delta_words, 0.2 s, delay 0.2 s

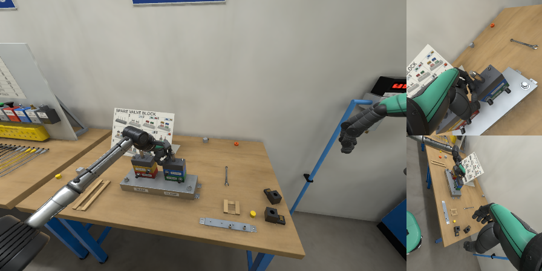R 301 155 190, 0 100 -1, -60 1 80, 62, tips 15 8 124, 21 85 125, 4 85 125, -13 85 122, -28 88 109. L -170 439 488, 0 100 -1, -33 -1 -94, 1, tips 17 -35 106, 19 -59 108, 7 -44 66, -10 -40 59, -22 -39 53. Base. Camera 600, 0 52 85, 100 -1 0

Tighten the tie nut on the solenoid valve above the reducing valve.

R right 0 open 1t500500500i500500500m500500500r500500500 L down 1 near 1 ccw 53 open 8t501502501i499497500m500500506r500500505l501500505 B500500500
